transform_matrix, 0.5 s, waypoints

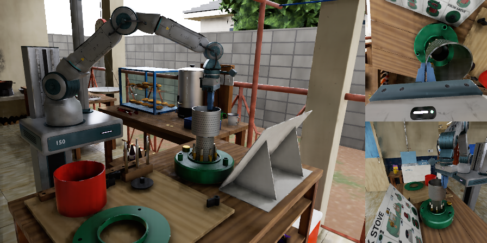R 515 421 1068, 0 0 -100, 38 -93 0, 3. Camera 1156 -418 1279, -67 70 -26, 72 69 2
matrix: 0.926 0.378 0.000 0.515 0.378 -0.926 0.001 0.421 0.000 -0.001 -1.000 1.068; gripper: 0.003

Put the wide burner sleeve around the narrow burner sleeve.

matrix: 0.926 0.378 0.001 0.515 0.378 -0.926 -0.001 0.420 0.001 0.001 -1.000 1.017; gripper: 0.000
